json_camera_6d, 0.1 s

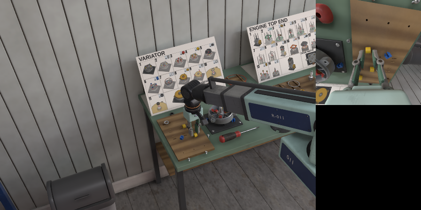R 163 117 1596, 10 78 62, -87 37 -32, 21. Base. Camera 1120, -11 -78 -62
{"arm": {"position": [0.163, 0.117, 1.596], "rotation": [0.474, 0.505, -0.721, -0.874, 0.367, -0.318], "gripper": 0.021}, "base": [0.000, 0.000, 0.000]}

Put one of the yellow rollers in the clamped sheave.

{"arm": {"position": [0.163, 0.117, 1.596], "rotation": [0.475, 0.505, -0.721, -0.874, 0.367, -0.319], "gripper": 0.007}, "base": [0.000, 0.000, 0.000]}
